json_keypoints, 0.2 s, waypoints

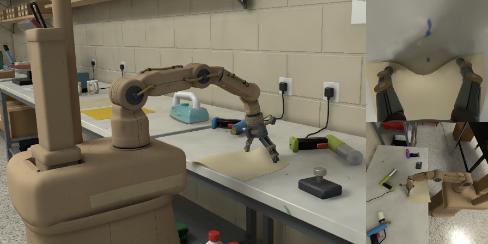R 539 -8 11, 23 0 -97, 6 -100 2, 106, tips 0 -69 118, 10 59 122, -10 69 118. Camera -465 -1129 445, 51 83 -20, 85 -53 -4
{"arm": {"points": [510.9, -7.4, 127.4, 534.6, 55.3, 9.6, 542.8, -70.3, 11.7], "thumb": [0.0, -69.1, 117.6], "index": [9.7, 59.4, 122.4], "middle": [-9.7, 68.9, 118.4]}}

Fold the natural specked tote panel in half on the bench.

{"arm": {"points": [510.6, -7.1, 125.9, 531.8, 54.4, 7.1, 540.1, -71.1, 10.2], "thumb": [0.0, -64.6, 122.1], "index": [9.7, 63.8, 122.6], "middle": [-9.7, 63.7, 122.9]}}
